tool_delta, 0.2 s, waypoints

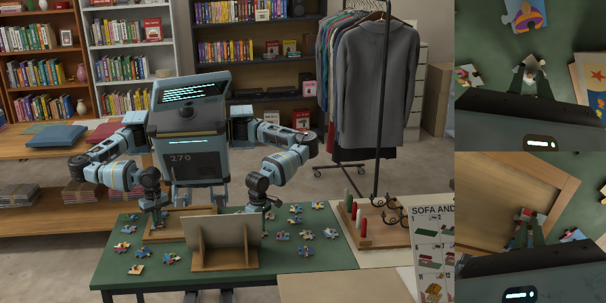R -349 925 1540, 0 100 0, -82 0 -57, 11. L 69 940 1473, 0 100 -1, -63 0 -77, 26. Base. Camera 962, -2 38 93, 100 6 0

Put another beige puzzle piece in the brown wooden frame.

R499500502500500499490 L500500500 B500500500
